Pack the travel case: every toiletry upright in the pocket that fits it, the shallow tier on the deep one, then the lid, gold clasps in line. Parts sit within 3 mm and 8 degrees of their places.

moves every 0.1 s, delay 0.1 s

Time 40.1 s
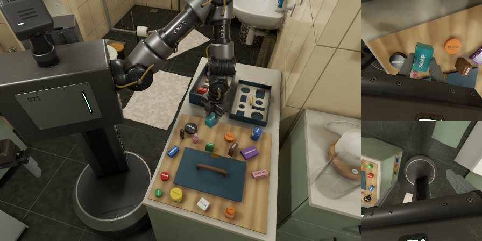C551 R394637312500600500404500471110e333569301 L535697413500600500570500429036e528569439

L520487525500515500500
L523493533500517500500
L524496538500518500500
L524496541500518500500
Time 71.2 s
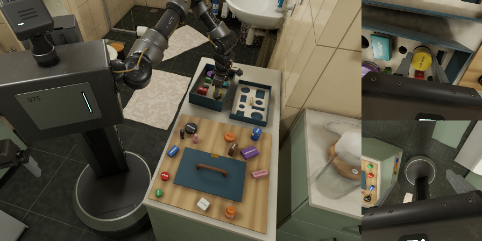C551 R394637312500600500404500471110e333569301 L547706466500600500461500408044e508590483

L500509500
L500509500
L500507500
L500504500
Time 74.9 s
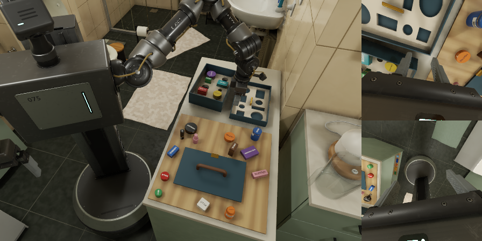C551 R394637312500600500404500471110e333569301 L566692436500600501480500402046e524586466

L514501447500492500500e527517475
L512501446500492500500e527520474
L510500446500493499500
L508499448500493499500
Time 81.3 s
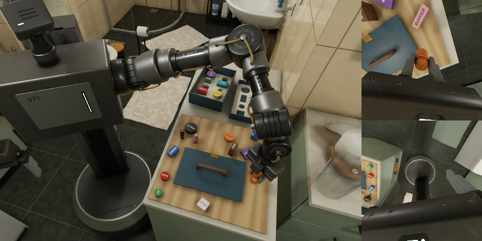C551 R394637312500600500404500471110e333569301 L568687342499600500556500417031e547594397

L526501546500495499500
L524500548500495500500
L522499548501495500500e501504535
L520498548501495499500e497496531
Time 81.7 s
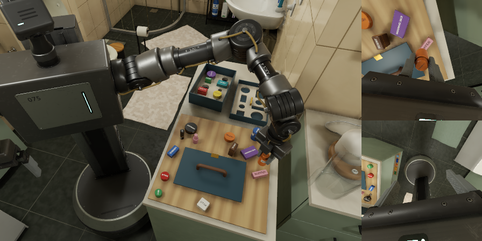C551 R394637312500600500404500471110e333569301 L578688359500600499561500421031e550599413

L519498548501495499500e496497531
L516500548501495500500e496502531
L514500550501495500500e492495529
L512499552500495500500e489489529
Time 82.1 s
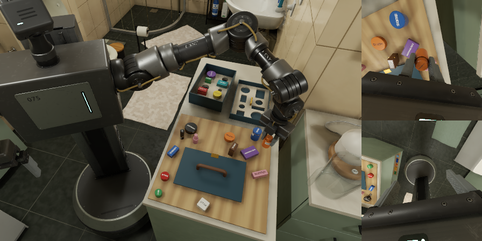C551 R394637312500600500404500471110e333569300 L587688381500600500567500426031e549599427

L510497553500495499500
L507498553500495499500
L504500554501495500500
L503501554501495500500
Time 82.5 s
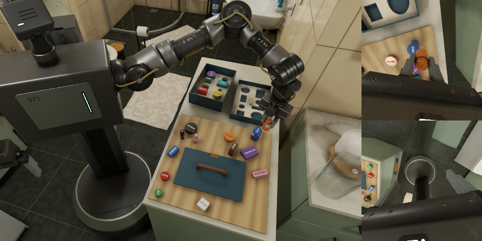C551 R394637312500600500404500471110e333569301 L591688403500600499572499431031e544595439

L501501554501495500500
L499501553500494500500
L496500552500495500500
L494500551501495500500
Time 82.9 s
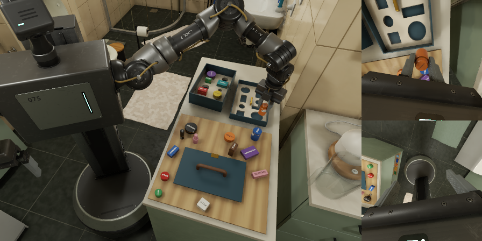C551 R394637312500600500404500471110e333569301 L592688422500600500576500435031e539593450

L492500550501495500500
L490500549500495500500
L488500550500495500500
L486499548500495500500
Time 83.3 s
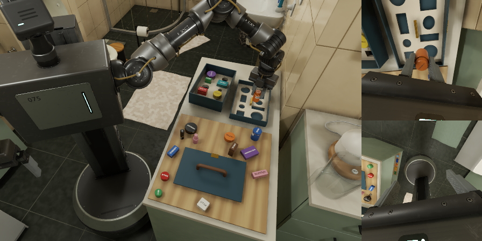C551 R394637312500600500404500471110e333569301 L588689446500600500581500442031e532590459

L483498549500495500500
L482498549500495500500
L480499548501495500500
L478500547501495500500
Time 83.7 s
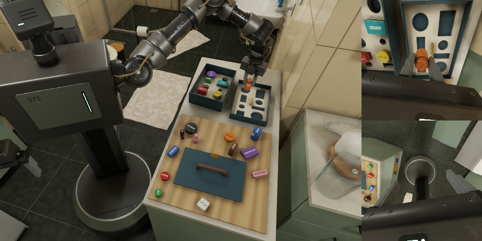C551 R394637312500600500404500471110e333569301 L582688467500600499585500448031e524589468

L475499546500495500500
L473499545500495500500
L473499542500495500500
L475500537501495500500
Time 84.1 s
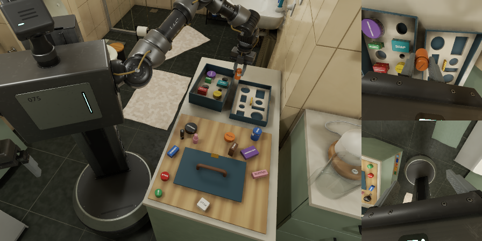C551 R394637312500600500404500471110e333569301 L573688484500600499589500453031e515588476

L480501529501496500500
L484504522500496500500
L490507514
L493511508
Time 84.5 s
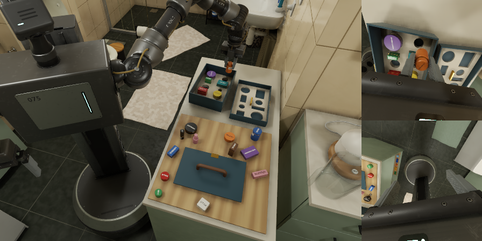C551 R394637312500600500404500471110e333569301 L564689498500600500591500459031e508588482

L497515503501499500500
L499519501
L500521499500500500500
L500520499
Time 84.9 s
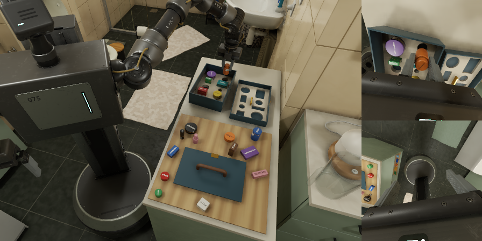C551 R394637312500600500404500471110e333569301 L561695501500600500592500462031e508592484

L500517500
L500513500
L500509500
L500505500
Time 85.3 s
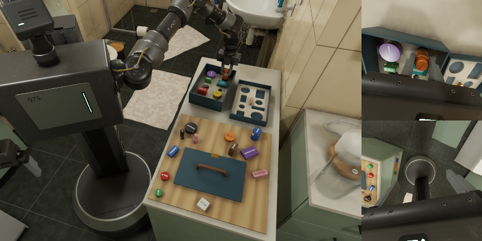C551 R394637312500600500404500471110e333569301 L561703501500600500592500461031e509597485

hold
hold
hold
L500500499
L501500498
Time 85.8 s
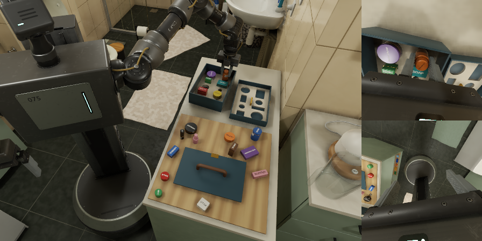C551 R394637312500600500404500471110e333569301 L561704501500600500592500461031e510598486

hold
L501500499
L501501500
hold
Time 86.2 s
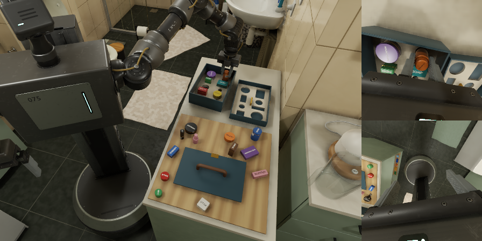C551 R394637312500600500404500471110e333569301 L562704500500600500592500461031e510598485

L500504500
L500507500
L500508500
L500508500
